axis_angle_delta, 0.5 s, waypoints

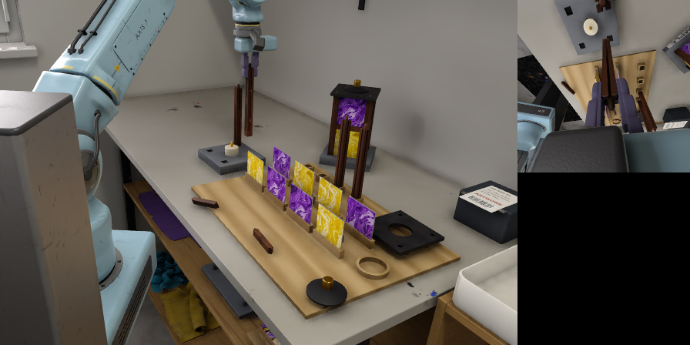R 653 -242 256, 0 -1 -100, 53 -85 0, 15. Base. Camera -494 -298 504, 91 1 -42, 3 -100 3

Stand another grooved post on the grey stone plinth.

position: 1.9 10.0 -2.7; rotation: -0.02 -0.28 0.96 1.1; gripper: 0.8
base: 0.0 0.0 0.0
